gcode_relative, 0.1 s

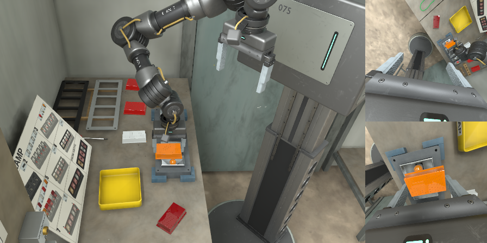R 295 -288 86, 0 0 -100, 77 -64 0, 90. L 315 -39 541, 0 0 -100, 0 -100 0, 110. Base. Camera 890 315 967, -55 -51 -66, -71 70 6

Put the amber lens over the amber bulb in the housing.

T1 G91 G1 X1.6 Y7.2 Z-0.6 A0.0 B0.0 C0.0 S83.0
